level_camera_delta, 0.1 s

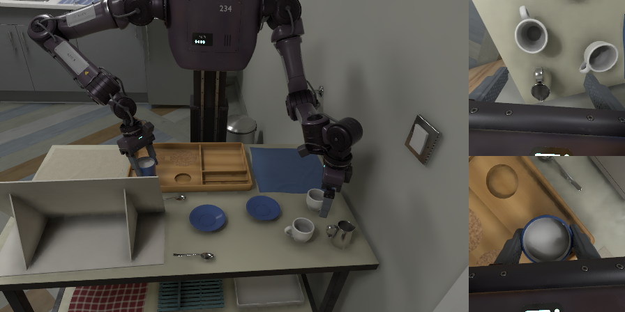R -240 687 871, 29 94 -17, -50 0 -87, 64. L 291 614 680, 0 100 0, 27 0 96, 110. Base. Camera 758, 4 58 81, 100 -7 0

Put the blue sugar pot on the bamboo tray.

R500506501500500500494 L500500500500500500500
